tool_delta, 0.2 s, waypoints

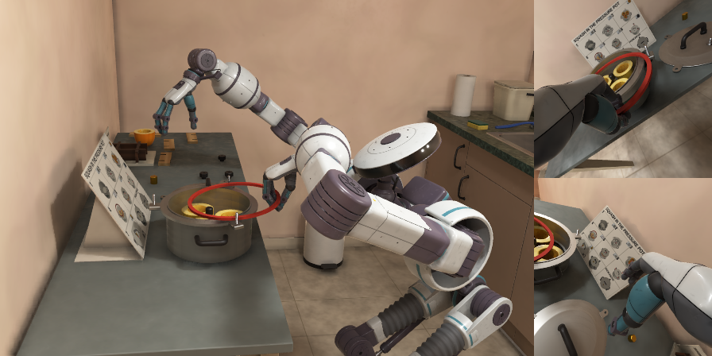R -294 484 1814, 0 100 0, -76 0 -65, 103, tips 21 -4 153, 34 119 155, 9 119 155. L 58 627 1484, 0 100 0, 100 0 5, 0, tips 23 -55 152, 34 -64 155, 9 -59 152. Base. Camera 762, 1 34 94, 100 -4 0

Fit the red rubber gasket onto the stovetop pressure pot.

R500500500t500501500i500500500m500500500 L501492500500500500500t503477489i496515494m499509495 B500500500
